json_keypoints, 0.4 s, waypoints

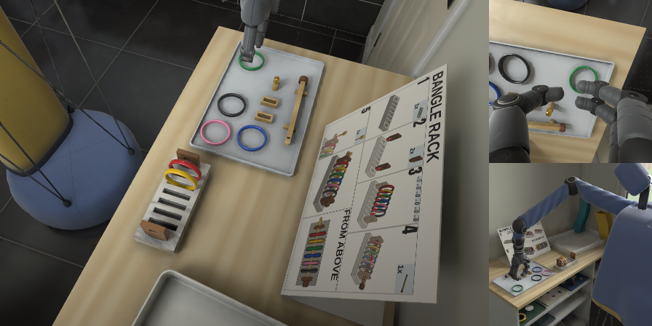R 706 187 76, -1 0 -100, -16 99 0, 18, tips 0 -22 159, 15 19 160, -15 19 160. Base. Camera 900 -468 678, -13 48 -86, 93 36 6
{"arm": {"points": [706.9, 186.4, 196.1, 708.5, 167.9, 76.0, 702.5, 205.7, 76.2], "thumb": [0.0, -22.0, 158.9], "index": [15.2, 18.7, 160.3], "middle": [-15.2, 18.8, 160.1]}, "base": [0.0, 0.0, 0.000]}

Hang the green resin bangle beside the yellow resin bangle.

{"arm": {"points": [705.7, 189.6, 148.4, 709.0, 172.3, 28.4, 703.1, 206.6, 28.4], "thumb": [0.0, -20.3, 158.8], "index": [15.2, 18.7, 159.9], "middle": [-15.2, 18.8, 159.7]}, "base": [0.0, 0.0, 0.001]}
